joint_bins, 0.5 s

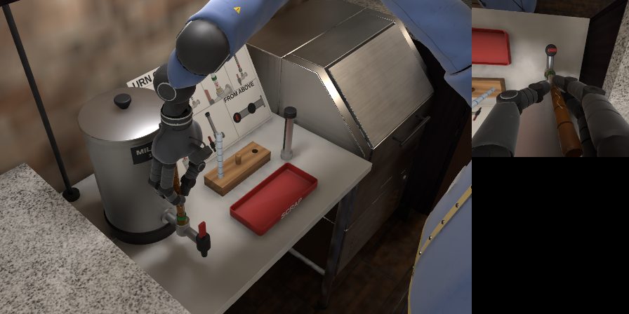R joints 130 3 -112 98 -60 35 116, 678 193 185, 2 6 -100, 30 95 7, 1, tips 0 -11 176, 15 12 178, -15 14 178. Torso joints 456. Camera 264 761 891, 33 -67 -66, -90 -44 -1

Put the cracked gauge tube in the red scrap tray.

135 129 128 126 127 136 124 0 128 128 128 128 128 128 128 128 128 128
